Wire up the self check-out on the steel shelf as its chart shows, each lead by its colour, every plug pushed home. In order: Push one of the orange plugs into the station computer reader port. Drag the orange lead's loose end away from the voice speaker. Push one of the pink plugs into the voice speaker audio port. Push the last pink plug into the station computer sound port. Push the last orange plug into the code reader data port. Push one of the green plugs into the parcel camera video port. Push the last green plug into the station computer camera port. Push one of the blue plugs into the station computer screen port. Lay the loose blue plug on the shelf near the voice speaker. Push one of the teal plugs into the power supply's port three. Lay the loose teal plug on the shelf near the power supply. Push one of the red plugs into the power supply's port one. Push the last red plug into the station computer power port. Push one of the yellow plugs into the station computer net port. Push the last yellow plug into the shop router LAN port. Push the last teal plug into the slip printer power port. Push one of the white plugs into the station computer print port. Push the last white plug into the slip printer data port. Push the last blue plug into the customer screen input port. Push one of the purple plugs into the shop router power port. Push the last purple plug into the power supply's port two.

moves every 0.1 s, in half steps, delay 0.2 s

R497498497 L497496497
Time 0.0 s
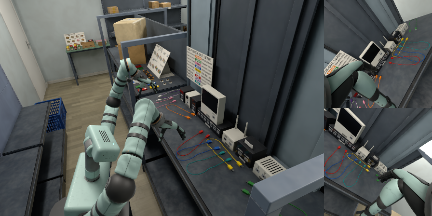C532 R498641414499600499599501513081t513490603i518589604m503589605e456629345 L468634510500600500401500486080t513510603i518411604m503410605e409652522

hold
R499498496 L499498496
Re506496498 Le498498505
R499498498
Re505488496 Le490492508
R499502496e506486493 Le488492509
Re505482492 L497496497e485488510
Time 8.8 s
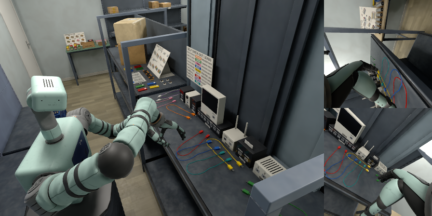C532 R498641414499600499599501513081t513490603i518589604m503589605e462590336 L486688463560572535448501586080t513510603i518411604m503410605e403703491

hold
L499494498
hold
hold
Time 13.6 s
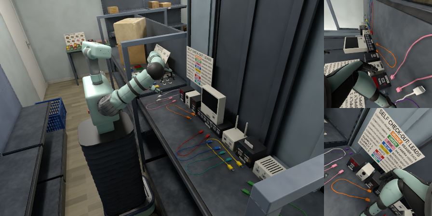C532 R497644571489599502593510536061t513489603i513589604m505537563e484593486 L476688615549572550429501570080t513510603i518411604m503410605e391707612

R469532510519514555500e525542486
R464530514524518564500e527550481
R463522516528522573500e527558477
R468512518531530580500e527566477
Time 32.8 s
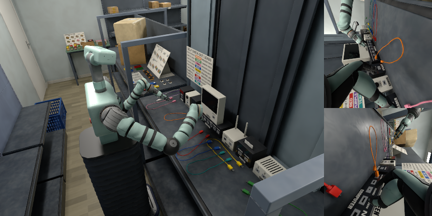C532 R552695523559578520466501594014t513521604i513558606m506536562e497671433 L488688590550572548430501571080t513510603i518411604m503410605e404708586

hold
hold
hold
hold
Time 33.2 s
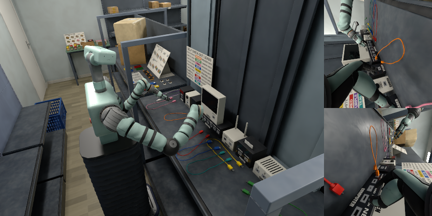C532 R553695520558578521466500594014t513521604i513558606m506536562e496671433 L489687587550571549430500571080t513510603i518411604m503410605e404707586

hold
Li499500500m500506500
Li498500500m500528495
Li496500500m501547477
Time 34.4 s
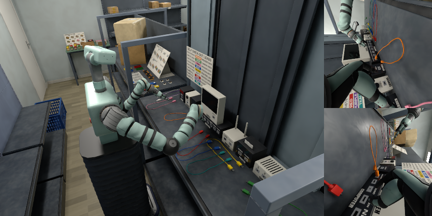C532 R553695521559578521466501594014t513521604i513558606m506536562e496671433 L489688588550572549430501571059t513510603i513413604m505463564e404708586

R466482455500506496500 L516498492500520500500t500488501i500511500
R455478438500510496500 L523498487500528500500
R446478426502512495500 L528498485502532499500t500494499i500506499
R444482421502512495500 L531498486499536498500t500496498i500510499
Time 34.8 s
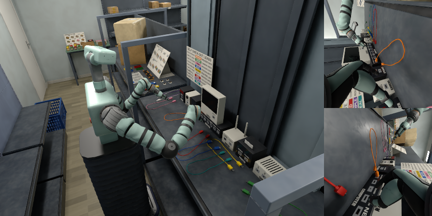C532 R547693514561577518470501595014t513521604i513558606m506536562e493671421 L492688586555572543439500579041t513499606i513426606m505463563e406705590

R447488417500514496500 L533500485499536498500t500493499i500512500e527484513
R452490418500514496500 L534502487499536498500t500490500i500507500e529484508
R452492420500514496500e437488425 L531506486499536498500t500489500i500505500e530484510
R454492425500512496500e438486432 L529510487500536500500t500497500i500504499e530482510
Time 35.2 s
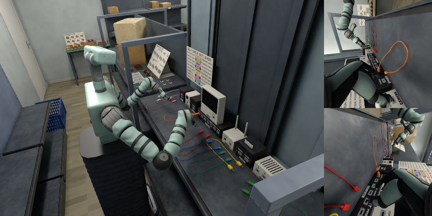C532 R536689496566574513480501598014t513521604i513558606m506536562e481669403 L500688583565571527462500592029t513492604i513436605m505463563e412702593

R464492445500510496500 L532512488500536500500t501485497i502518495m500500498
R476494466499506496500 L532514488499536498500t499498500i499501500m500501500
R490496485499504498500 L534520487499536498500t500492499i500505500m500500499
R496498495 L534524487500534500500t499503501i498491502m500500501
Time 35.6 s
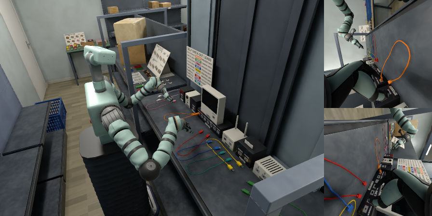C532 R528688481570571508488500599014t513521604i513558606m506536562e471666391 L508692579570571505492501600010t513479603i514448603m505463562e419697595

L532524488500532500500i499495501
L528524489502530499500
L519518493501524497500
L509512495499514498500
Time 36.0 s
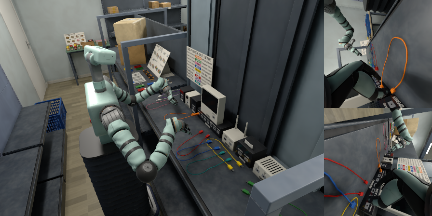C532 R527688481570571507489501599014t513521604i513558606m506536562e470666391 L516697576570571489515501599016t513481604i513441605m505463562e427692595

L501504497500506500500
hold
L498498501
hold
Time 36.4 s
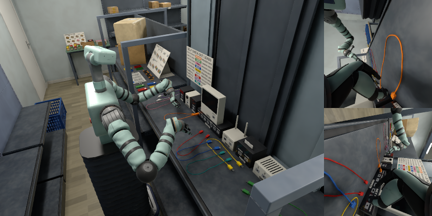C532 R527688481570571507489501599014t513521604i513558606m506536562e470666391 L518700575569570482525501597017t513482604i513440605m505463562e429691595

L498500501t500497500i500502500
L502508499t500495499i500504499m500500499
L507518497t500497500i500502500m500501500
L513532495i500502500m500501500
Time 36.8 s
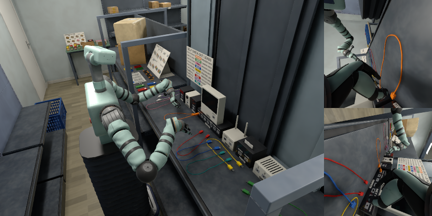C532 R527688481570571507489501599014t513521604i513558606m506536562e470666391 L519702575569571482524501597013t513479604i513442605m505463562e430691594

L517544494t501496499i501504499m500500499
L513542495t500501500i500501500m500499500e510506475
L508536499t500496499i500504499m500499500
L502528499t500500501i500499501
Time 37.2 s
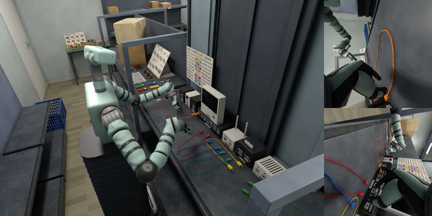C532 R527688481570571507489501599014t513521604i513558606m506536562e470666391 L522711573569571482525501597010t513477604i513445605m505464562e432692590

L497520499t500499500i500501500
L496512500t500495499i500505499m500500499
L496508500t500501500i499500500m500500501
L498506501
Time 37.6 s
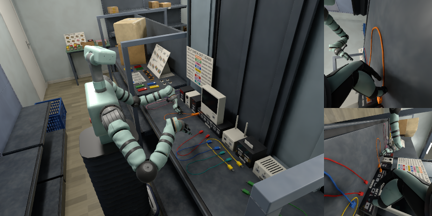C532 R527688481570571507489501599014t513521604i513558606m506536562e470666391 L523715573569570482524501597009t512476604i513445605m505463562e432693588

Lt501500501i500501501m500500501
Lt501497501i500503501
hold
Lt501495500i501505500
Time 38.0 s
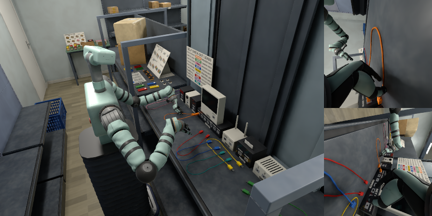C532 R527688480570571507489500599014t513521604i513558606m506536562e470666391 L523715573569570482524501597007t512475604i513446605m505464562e432693588

Lt501494500i501507500
Lt501494500i501508500
Lt500495500i501509499
Lt500495500i501511498
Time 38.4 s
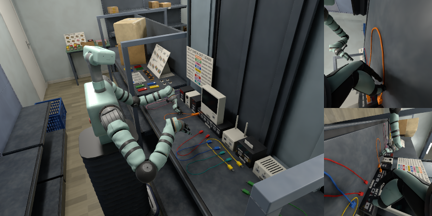C532 R527688480570571507489500599014t513521604i513558606m506536562e470666391 L522715573569570482525501597001t512469605i513449607m505464562e432693588

Lt500495500i502512497
Lt501495500
Lt501494499
Lt501496499
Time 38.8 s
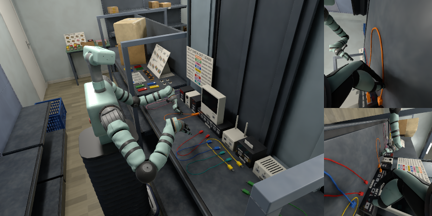C532 R527688480570571507489500599014t513521604i513558606m506536562e470666391 L523715572569570482525501597000t512465605i513453606m505464562e432693588

L498506507t501492497i502512496m500500498
L492504512t502489495i503516494m500500497
L483502517t502488495i503517494
L469502525m500500497
L457502533m500500497
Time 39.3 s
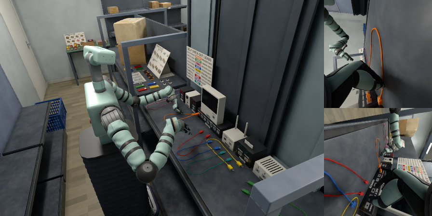C532 R527688480570571507489500599014t513521604i513558606m506536562e470666391 L522715574569570482524501597000t513464605i514454606m505463560e430693589

L448502537
L446502538m500500497
L447502540
L447504541m500500497
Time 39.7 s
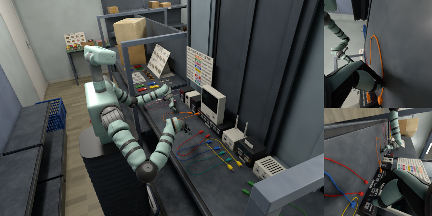C532 R527688481570571507489500599014t513521604i513558606m506536562e470666391 L513714580569570482524501597000t514465605i515455606m505463557e422697594

L447504541
L447504540m500500498e459510516
L449504534m500499498
L452504531
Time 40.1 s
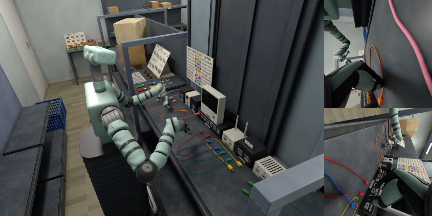C532 R527688480570571507489500599014t513521604i513558606m506536562e470666391 L501714589569570482524501597000t514464605i515458605m505463554e412699598

L462504525t501488496
L475506518
L487506511i501512495
Lt504487496
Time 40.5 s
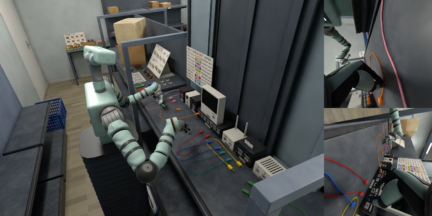C532 R527688480570571507489500599014t513521604i513558606m506536562e470666391 L493714594569570482524501597000t510463604i516459605m505462553e406699601

hold
hold
hold
Lt505494498i501505498m500500502
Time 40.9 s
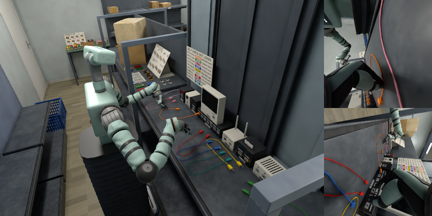C532 R527688480570571507489500599014t513521604i513558606m506536562e470666391 L493715594569570482524501597000t508463605i514459605m505462553e405699601

Lt504508500i499491501m500501506
Lt504517500i498482501m500500506
Lt504518500i498478501m500501507
Lt502513500i498475499m500500505
Li500480497m500500502
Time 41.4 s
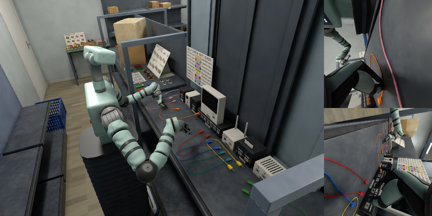C532 R527688481570571507489501599014t513521604i513558606m506536562e470666391 L493715595569570482524501597006t512476605i513451605m505463559e405699602

Li500487497m500500502
Li501494498
Lt503496500i501495501
L498498501t503491499i501505502m500500499
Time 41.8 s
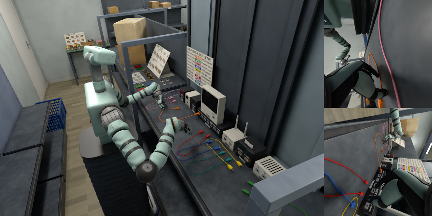C532 R527688481570571507489501599014t513521604i513558606m506536562e470666391 L492715595569570482524500597021t510481604i513431603m505463562e405699601

L498488501t503486498i500511502m500500497
L498474501t503486497i501514500
L500450500m500500497
L500434500t500512502i500501501m500500502
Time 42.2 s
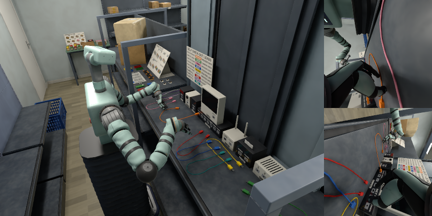C532 R527688481570571507489501599014t513521604i513558606m506536562e470666391 L493712595569571482524501597003t513468603i513441604m505463560e405699603

L499442498
L499456498i499497501
L498476501t500506500
hold
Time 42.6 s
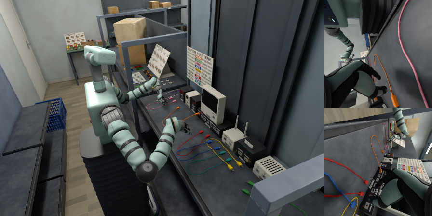C532 R527688481570571507489501599014t513521604i513558606m506536562e470666391 L493701595569571483524500597015t513480605i513440605m505463562e407694608

hold
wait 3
L497496499
L497494497
hold
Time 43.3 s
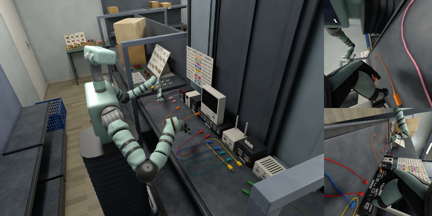C532 R527688481570571507489501599014t513521604i513558606m506536562e470666391 L493700595569571482524501597017t513481604i513440605m505463562e407694608

hold
hold
L500494506502494499500
L505490513502488499500
L510488520500482500500e505504492
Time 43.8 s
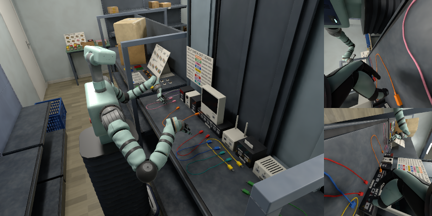C532 R527688481570571507489501599014t513521604i513558606m506536562e470666391 L493700595569571484523500597017t513481604i513440605m505463562e406694608

L514484527500474500500
L517482534502468499500
L520484535502466499500
L521488537500466500500
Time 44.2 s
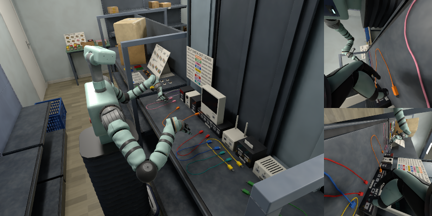C532 R527688481570571507489501599014t513521604i513558606m506536562e470666391 L496698600570571495508500600017t513482604i513440605m505463562e407694607

L521492537500466500500
L521496537499466498500
L520502535499466498500
L519510533502466499500e510514477
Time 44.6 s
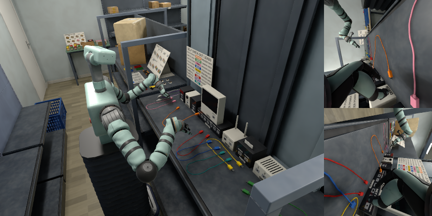C532 R527688481570571507489501599014t513521604i513558606m506536562e470666391 L501696609569571513482500598017t513482604i513440605m505463562e409695606

L518514530502470499500
L514512520500478500500
L509508514502484499500
L503504507
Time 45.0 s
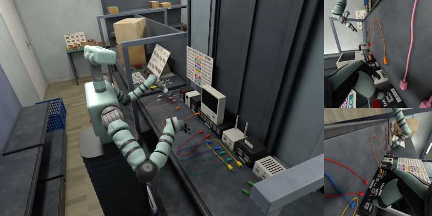C532 R527688481570571507489501599014t513521604i513558606m506536562e470666391 L505699616565571528460500592017t513482604i513440605m505463562e411697602

L499500503500498500500
hold
hold
L501508502
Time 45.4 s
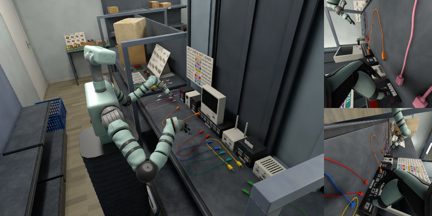C532 R527688481570571507489501599014t513521604i513558606m506536562e470666391 L507700618563571532455500589017t513482604i513440605m505463562e411697601

L505524502500502500500
L508538505500504500500
L511546506
L508542503500502500500
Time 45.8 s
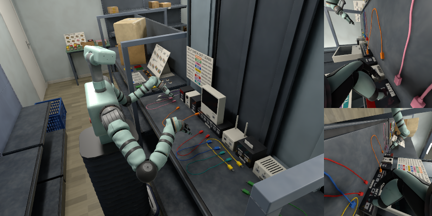C532 R527688481570571507489501599014t513521604i513558606m506536562e470666391 L508705619564571531457500590017t513482604i513440605m505463562e411698600

L500534500
L497524499
L497516499e502508489
Le503504490
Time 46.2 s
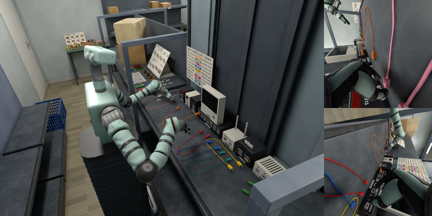C532 R527688481570571507489501599014t513521604i513558606m506536562e470666391 L509713619564571530458500591017t513482604i513440605m505463562e411699598

hold
hold
Lt500498500i500502500
Lt500495500i500504500
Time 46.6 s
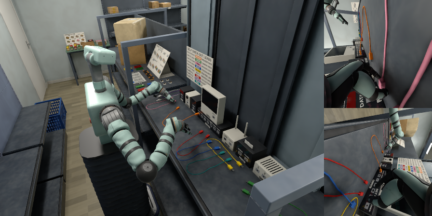C532 R527688481570571507489501599014t513521604i513558606m506536562e470666391 L509715619564571530458500591017t513482604i513440605m505463562e412700597

Li500504500
Lt500496500i500505500
Lt500496500i500505500
Li500505500
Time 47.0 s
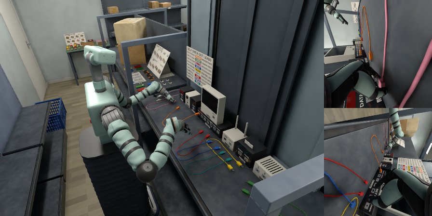C532 R527688481570571507489501599014t513521604i513558606m506536562e470666391 L509715619564571530458500591011t513477604i513444605m505463562e412700597

L498498501t500497500i501505500
Lt500497500i501505500
Lt500501500i500501500
Lt500495499i500506498
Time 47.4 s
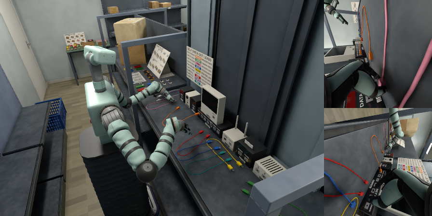C532 R527688481570571507489501599014t513521604i513558606m506536562e470666391 L509715619564571530458500591006t513474604i513448606m505463562e412700597

Lt501489496i502512495m500500497
Lt501486496i502513495
Lt501492498i501507498
Lt501494499i501505499m500500497
Lt501494498
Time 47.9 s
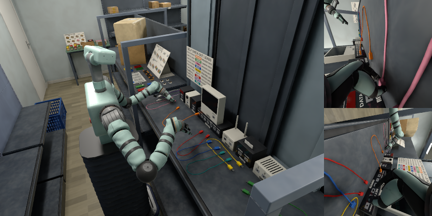C532 R527688481570571507489501599014t513521604i513558606m506536562e470666391 L509715619564571530458500591004t513474604i513450605m506463560e412700597

Lm500500497
Lm500500497
hold
hold
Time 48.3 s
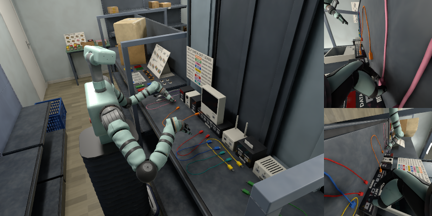C532 R527688481570571507489501599014t513521604i513558606m506536562e470666391 L509715619564571530458500591005t513474604i513450605m506463557e412700597

L497490499m500499498
L499480492
L503466480499502498500
L508454465
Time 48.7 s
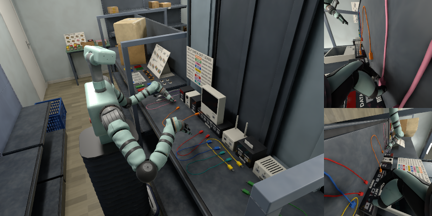C532 R527688481570571507489501599014t513521604i513558606m506536562e470666391 L509714619564571530458500591005t513474604i513449605m506463554e412699597

L515450443500502500500
L520452428500504500500e525500482
L523462421
L526470415500504500500
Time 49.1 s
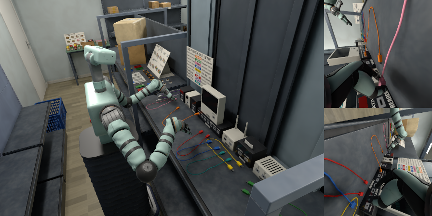C532 R527688481570571507489501599014t513521604i513558606m506536562e470666391 L513703607565571529459500591005t513474604i513449605m506462554e415699596

L526478415
L526484417499504498500e530502461
L529486418e530496472
L533488419500504500500e529488487
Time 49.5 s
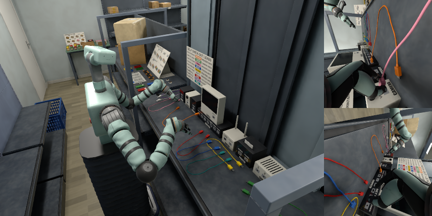C532 R527688481570571507489501599014t513521604i513558606m506536562e470666391 L519699588565571527461500592005t513474604i513449605m506462554e421699589

L538494426i501507498e533484492
L539500438497504499500t501492498i501509497e531482497
L530504461t501490497i501510496e523484498
L518504480500502500500t502488497i502511496m500500499e518490495
